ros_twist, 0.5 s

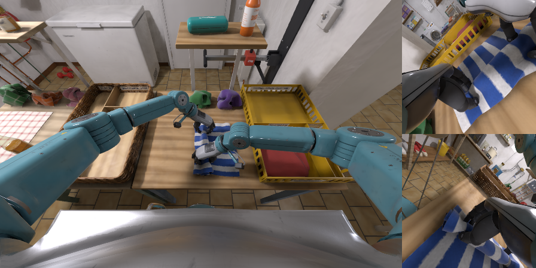R 341 -14 24, 0 3 -100, 0 100 3, 27, tips 15 25 125, 21 67 126, 4 68 126. L 500 -13 24, 0 1 -100, 0 100 1, 26, tips 16 -27 123, 21 -67 124, 4 -69 124. Base. Head 0 57. Camera 127 0 581, 54 0 -84, 0 -100 0

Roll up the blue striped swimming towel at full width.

right_twist: {linear: {x: 0.000, y: -0.003, z: 0.000}, angular: {x: 0.02, y: 0.00, z: 0.00}}
right_gripper: {position: 0.000}
right_thumb: {thumb_x: 0.004, thumb_y: 0.035, thumb_z: -0.010}
right_index: {index_x: -0.001, index_y: -0.025, index_z: -0.007}
right_middle: {middle_x: 0.000, middle_y: -0.011, middle_z: -0.004}
left_twist: {linear: {x: 0.000, y: -0.001, z: 0.001}, angular: {x: -0.01, y: 0.01, z: 0.00}}
left_gripper: {position: 0.001}
left_thumb: {thumb_x: 0.001, thumb_y: -0.015, thumb_z: -0.002}
left_index: {index_x: 0.001, index_y: 0.013, index_z: -0.003}
left_middle: {middle_x: 0.000, middle_y: 0.010, middle_z: -0.001}
cmd_vel: {linear: {x: 0.000, y: 0.000}, angular: {z: 0.000}}
head: {pan: 0.00, tilt: 0.00}
